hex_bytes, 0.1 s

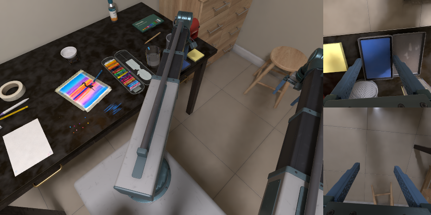R 584 687 496, 0 100 0, -67 0 75, 80. L 100 687 747, 0 100 -1, -75 -1 -66, 72. Camera 719, 0 84 54, 100 0 0

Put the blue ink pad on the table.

80080081980080080000080080080D800800800292
